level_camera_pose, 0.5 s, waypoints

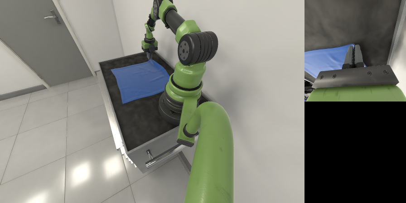R -19 358 703, -3 100 5, 92 0 40, 4. Camera 401, 0 78 63, 100 0 0
R495590426497600505592500540004

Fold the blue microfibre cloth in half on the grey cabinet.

R470569414497600506591500540003
